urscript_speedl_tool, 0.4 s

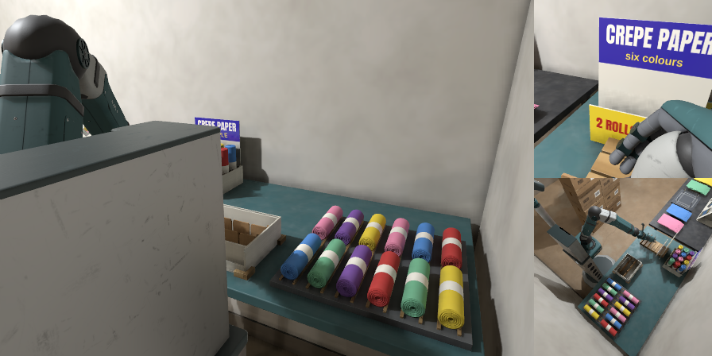R -410 342 962, -51 79 32, 49 -4 87, 16, tips 15 31 125, 21 61 126, 4 62 126. Base. Camera 432, 0 32 95, 100 0 0

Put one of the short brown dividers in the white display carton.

speedl(in_tool([-0.012, 0.000, 0.024, 0.00, 0.02, 0.01]), a=5)
rq_move(242)
set_thumb([0.003, 0.022, -0.007])
set_index([0.000, -0.015, -0.005])
set_middle([0.000, -0.006, -0.003])
set_base([0.000, 0.000, 0.000])
